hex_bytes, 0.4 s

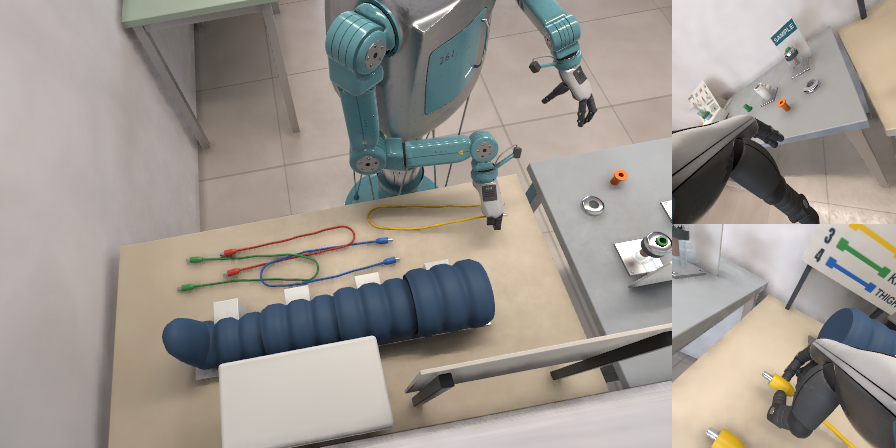R 354 1076 531, 23 97 -1, -2 0 -100, 5, tips 18 31 107, 19 58 109, 6 44 63. L 574 996 821, 0 100 0, -70 0 71, 96, tips 15 12 123, 21 -106 124, 4 -106 125. Base. Camera 1928, -6 90 44, 100 7 0

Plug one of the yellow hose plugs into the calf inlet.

71F81D78F7C58008CFFFF800800800800800800800800800800800800800800800000800800800800800800800800800800800800
